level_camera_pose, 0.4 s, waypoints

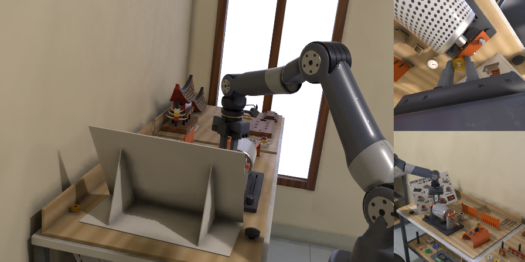R 139 472 1347, 0 100 0, 74 0 -67, 25. Base. Camera 634, 3 28 96, 100 -9 0
R535618587500600500574500433025 B500500500

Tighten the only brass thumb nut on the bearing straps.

R535618587500600500574500432036
